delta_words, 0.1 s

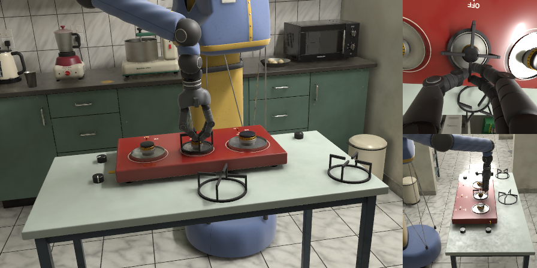R -35 502 1354, 5 100 6, 98 -6 18, 0, tips 0 -12 176, 15 10 178, -15 10 178. Base. Camera 632, -2 34 94, 100 5 0

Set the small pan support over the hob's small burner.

R down 3 tipaway 0t500524487i500479489m500480491 B500500500
